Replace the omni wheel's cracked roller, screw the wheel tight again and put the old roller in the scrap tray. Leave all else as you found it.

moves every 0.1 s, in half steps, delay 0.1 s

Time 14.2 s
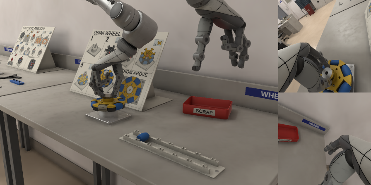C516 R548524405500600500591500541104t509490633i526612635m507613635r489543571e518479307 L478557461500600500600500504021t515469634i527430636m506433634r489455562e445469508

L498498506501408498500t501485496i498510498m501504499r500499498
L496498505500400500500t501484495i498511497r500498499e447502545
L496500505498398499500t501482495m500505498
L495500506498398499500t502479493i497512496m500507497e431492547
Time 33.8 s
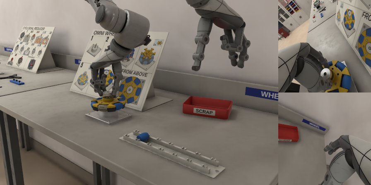C516 R547524405500600500591500541104t509490633i526612635m507613635r489543571e518478307 L478557462500600500585500447027t515471634i526428635m506428635r489457571e449468504

L497498500500448500500t502475491i498513496m500514494r500500498
L497498500500418500500t504463484i498518493m499519491r500500497
L497498500500398500500t505460482i497520493m499520491r500500497e472506529
L497498500498388499500t505457479i496522492m499522490r500500497
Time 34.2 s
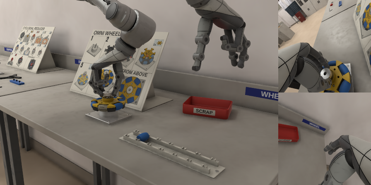C516 R548524405500600500591500541104t509490633i526612635m507613635r489543571e518479307 L478557462500600501600500497022t516468633i526431635m506430634r489457568e445469508

L496498499498384499500t506453475i496524490m500524488r500500497e447504545
L496498499498384499500t506454474r500500497
L497498500498384499500t505455476i497523490m498523489r500499497e428496553
L498498503498384499500t505458479i496519492m494521490r500499497
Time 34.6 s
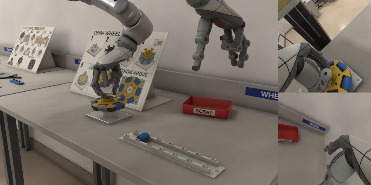C516 R548524405500600500591500541104t509490633i526612635m507613635r489543571e518479307 L478557462500600501569499572022t515469633i528432635m510430634r489456564e433469519

L496498502498384499500t504462483i495517494m496519492r500499497e418480548
L497498500497384498500t503466485i495516494m500516492
L497498500500388497500t503467486m501516493r500499498e428458531
L497498500500408497500t503468486i497517494m500515493
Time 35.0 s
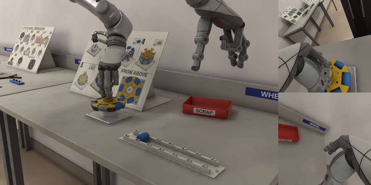C516 R547524405500600500591500541104t509490633i526612635m507613635r489543571e518479307 L477557462499600502494498600022t516468633i526430635m506430634r489455561e416462528

L498498499498432496500t503466485i497519493m500517492r499498499e476456504
L500498500498446496500t503464484i497520493m500518492
L498498499498450499500t503463484m500518492e475498509
L498498496498446499500t503463484
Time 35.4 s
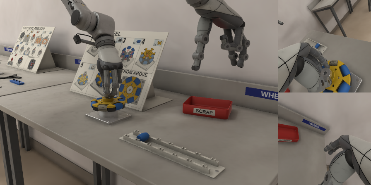C516 R547524405500600500591500541104t509490633i526612635m507613635r489543571e518479307 L477557462499600500451499587022t516468633i526430635m506430634r489453560e411456529

L497498498500436497500t503464484
L497498498500428497500t503464483i497518493
L498498499500426497500t503465485m501516493
L500498500501428498500t503465485
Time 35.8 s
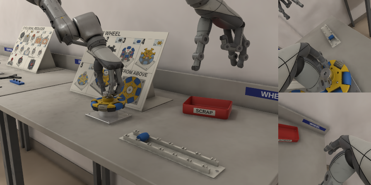C516 R547524405500600500591500541104t509490633i526612635m507613635r489543571e518479307 L477557462499600500416499554022t516468633i527431635m506430634r488453560e397476534

L500498500501438498500t501478493i497511497m500510496
L498498499500462497500t500496499i499502499m499502499
L498498499501496498500t500500499i500499500m499500500
L500500500501534498500t500500499m499500500
